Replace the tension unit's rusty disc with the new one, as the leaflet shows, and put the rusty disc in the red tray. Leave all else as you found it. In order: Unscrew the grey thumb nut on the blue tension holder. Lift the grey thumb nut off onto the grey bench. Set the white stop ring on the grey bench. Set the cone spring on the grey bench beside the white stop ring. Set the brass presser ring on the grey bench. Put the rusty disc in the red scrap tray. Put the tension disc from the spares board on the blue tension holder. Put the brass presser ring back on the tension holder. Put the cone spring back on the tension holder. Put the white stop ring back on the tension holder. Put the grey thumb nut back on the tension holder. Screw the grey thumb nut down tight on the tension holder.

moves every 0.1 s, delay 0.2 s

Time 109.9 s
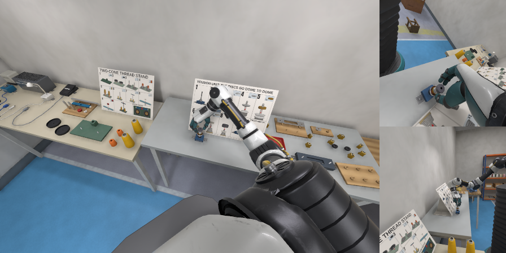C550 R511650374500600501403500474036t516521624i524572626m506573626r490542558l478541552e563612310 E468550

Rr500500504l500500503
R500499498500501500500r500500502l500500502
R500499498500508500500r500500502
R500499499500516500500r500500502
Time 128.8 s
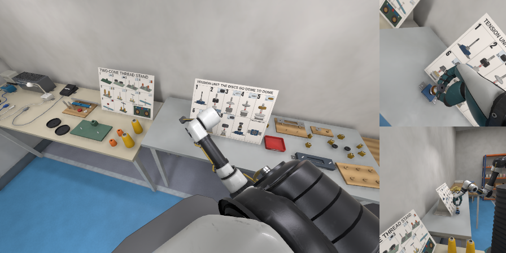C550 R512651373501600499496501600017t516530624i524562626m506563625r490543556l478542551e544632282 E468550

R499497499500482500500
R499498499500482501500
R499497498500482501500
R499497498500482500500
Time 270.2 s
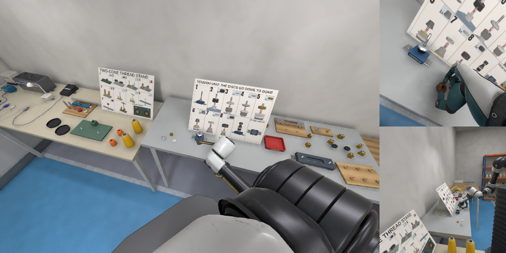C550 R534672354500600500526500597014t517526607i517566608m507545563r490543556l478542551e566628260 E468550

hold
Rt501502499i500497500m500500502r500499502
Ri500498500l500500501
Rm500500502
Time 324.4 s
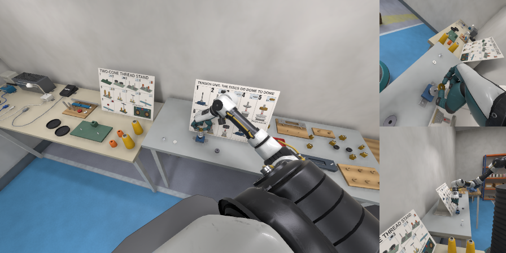C550 R512652373500600497402501519008t518530607i518561608m506545564r490542557l479541553e573611302 E468550

R500500499
hold
R499501499
hold
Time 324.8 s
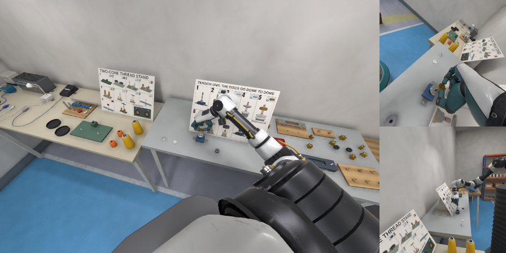C550 R513652373500600497402501519008t518530607i518561608m506545564r490542557l479541553e573611302 E468550

R499501500
R499501500
R499501500
R500501499
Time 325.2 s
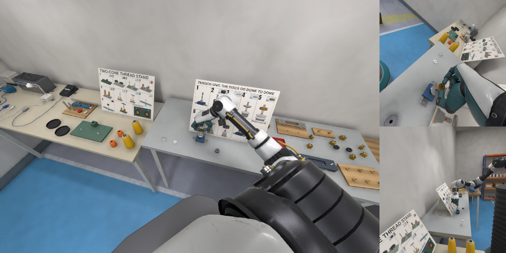C550 R513653373500600497402501519008t518530607i518561608m506545564r490542557l479541553e573612302 E468550

R500501499
hold
R499500499
hold
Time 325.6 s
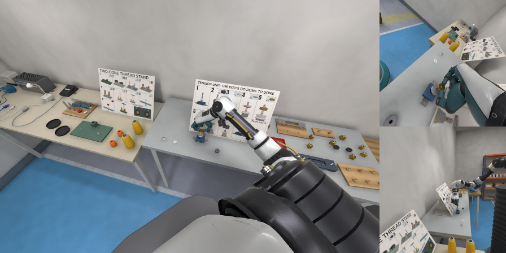C550 R513654373500600497402501519008t518530607i518562608m506545564r490542557l479541553e573612302 E468550

hold
hold
hold
hold
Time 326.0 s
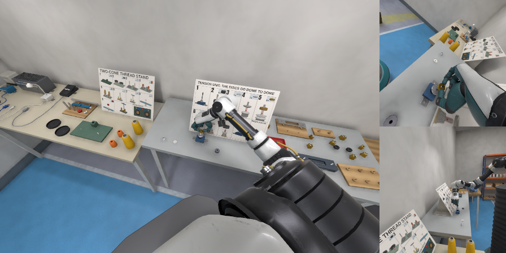C550 R513655373500600497402501519008t518530607i518561608m506545564r490542557l479541553e572612301 E468550

R499498499
hold
hold
R499499499
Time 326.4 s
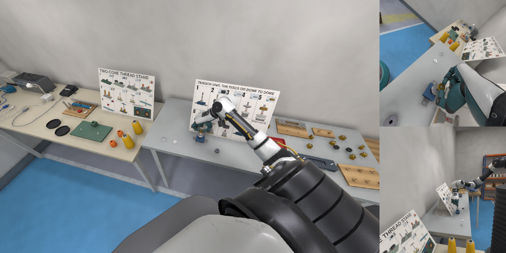C550 R513655373500600497402501519008t518530607i518561608m506545564r490542557l479541553e572612301 E468550

R499500499
R499501500
R499502500
R499502500
R499503499
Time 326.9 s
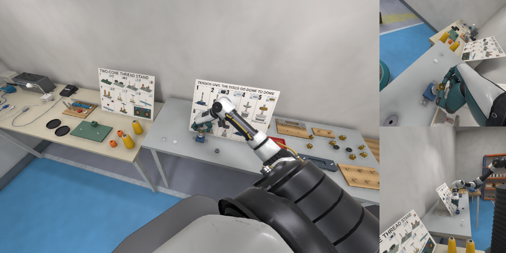C550 R513655373500600497402501519008t518530607i518561608m506545564r490542557l479541553e572613301 E468550

R499503499
R499504499
R499503499
R499503499
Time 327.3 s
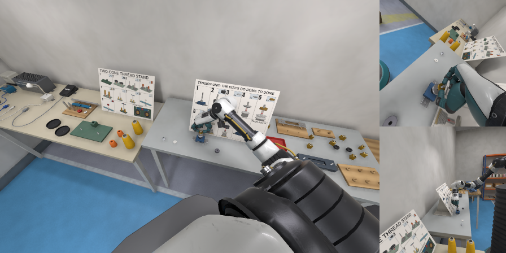C550 R512657373500600497402501519008t518530607i518561608m506545564r490542557l479541553e571614301 E468550

R499502499
R499502499
R499502499
R499502499
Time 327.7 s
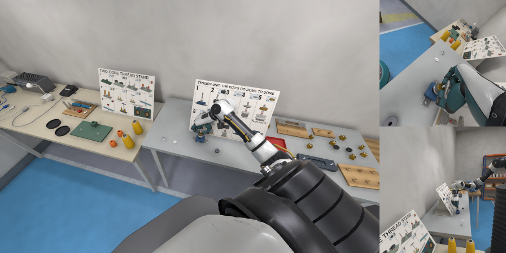C550 R512659373500600497402501519008t518530607i518561608m506545564r490542557l479541553e570614300 E468550

R499502499
hold
R499500499
hold
